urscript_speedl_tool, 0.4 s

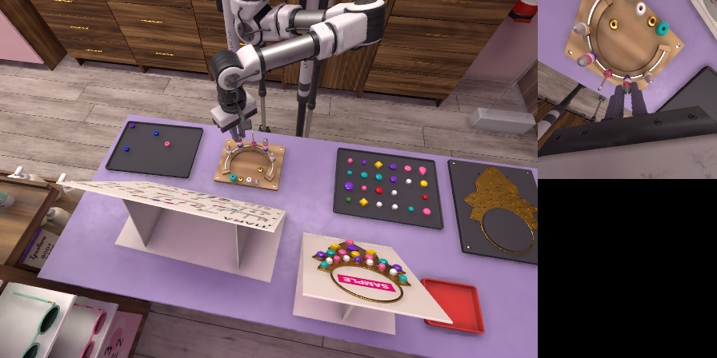R -96 629 501, 0 100 0, -79 0 -62, 13. Base. Camera 714, -1 87 49, 100 1 0

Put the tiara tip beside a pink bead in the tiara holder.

speedl(in_tool([0.000, 0.000, 0.001, 0.00, 0.00, -1.47]), a=5)
rq_move(254)
set_base([0.000, 0.000, 0.000])
